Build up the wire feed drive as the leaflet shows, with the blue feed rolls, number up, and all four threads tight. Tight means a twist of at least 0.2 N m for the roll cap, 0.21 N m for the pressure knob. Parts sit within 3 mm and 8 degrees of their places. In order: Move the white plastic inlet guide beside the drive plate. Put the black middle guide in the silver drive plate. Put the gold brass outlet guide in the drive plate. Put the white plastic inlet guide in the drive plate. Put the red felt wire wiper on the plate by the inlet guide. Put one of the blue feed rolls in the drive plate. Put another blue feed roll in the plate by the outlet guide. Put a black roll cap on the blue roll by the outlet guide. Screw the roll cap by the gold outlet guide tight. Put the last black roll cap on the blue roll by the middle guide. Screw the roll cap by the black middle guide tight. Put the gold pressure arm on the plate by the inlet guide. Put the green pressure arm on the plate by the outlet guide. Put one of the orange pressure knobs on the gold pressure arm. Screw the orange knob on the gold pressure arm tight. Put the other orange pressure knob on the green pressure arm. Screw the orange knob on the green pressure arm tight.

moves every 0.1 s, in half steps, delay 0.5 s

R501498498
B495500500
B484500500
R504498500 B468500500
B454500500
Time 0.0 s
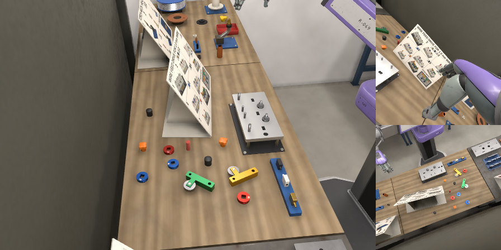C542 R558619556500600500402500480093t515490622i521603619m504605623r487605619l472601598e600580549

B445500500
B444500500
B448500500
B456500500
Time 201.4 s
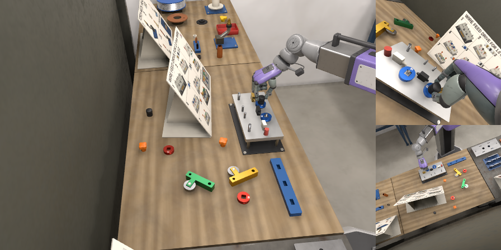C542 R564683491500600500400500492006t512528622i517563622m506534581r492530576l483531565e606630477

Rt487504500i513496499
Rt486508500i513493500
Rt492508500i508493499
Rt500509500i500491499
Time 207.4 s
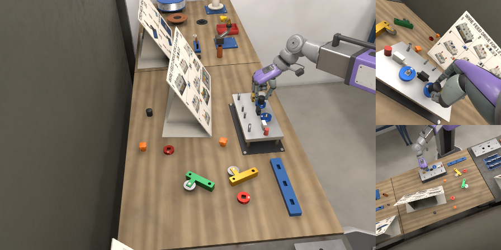C542 R564683491500600500400500492007t514527622i515565622m506534582r492530576l483531565e606631477

Rt491508500i509492499
Rt499509500i501491499
Rt507511499i495489498
Rt510512498i493488497
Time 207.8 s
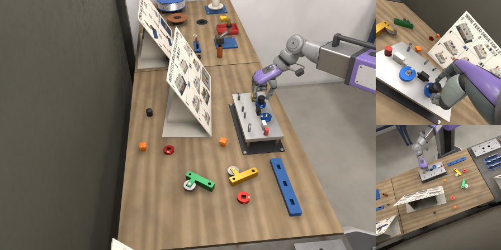C542 R564683491500600500400500492011t507525622i523568623m506534582r492530576l483531565e606631477

Rt510508499i495492498
Rt510507499i495493498
Rt511507498i495493498
Rt512508498i494493498
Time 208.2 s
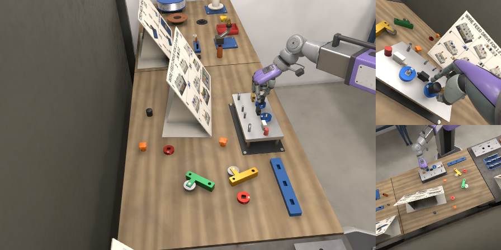C542 R564683491500600500400500492000t500534622i529557622m506535582r492530576l483531565e606631477

Rt513508497i494493497
Rt513509497i494493498
Rt512510496i494491497
Rt511512496
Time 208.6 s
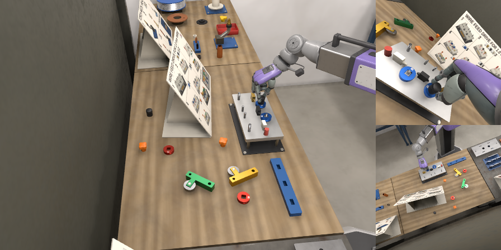C542 R564683490500600500400500492000t502532622i527558622m506534582r492530576l483531565e606631477

Ri497489497
Rt504500500i498501500
Rt501496499i499504500
Ri500504500
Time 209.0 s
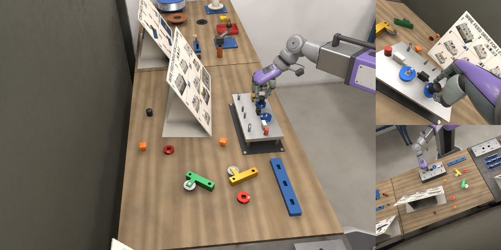C542 R564683491500600500400500492005t509528622i520563623m506534582r492530576l483531565e606631477

Rt496498500i505502500
Rt490501500i511499500
Rt486506500i514495500
Rt487508500i511493500
